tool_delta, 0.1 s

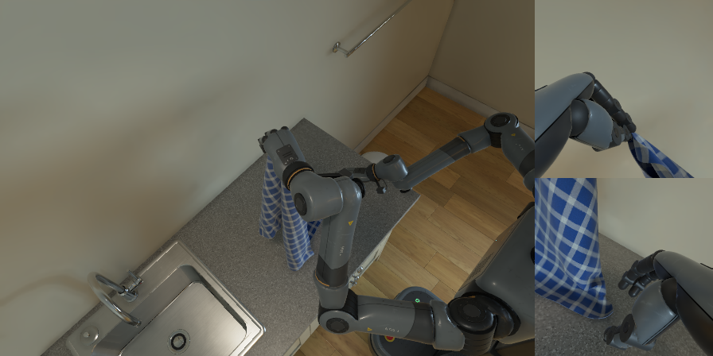R 148 1242 651, -33 92 -21, -86 -20 47, 56, tips 17 11 123, 27 83 125, 6 83 125, -16 83 121. L -53 707 504, -29 77 57, 35 64 -69, 0, tips 13 -42 123, 23 -46 124, 6 -49 126, -13 -47 121. Camera 2276, -9 86 50, 99 11 0

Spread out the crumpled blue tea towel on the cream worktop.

R508496497490512511499t500500500i500500500m500500500r500500500 L511485496503497497500t509467483i499518491m500512493r500500500
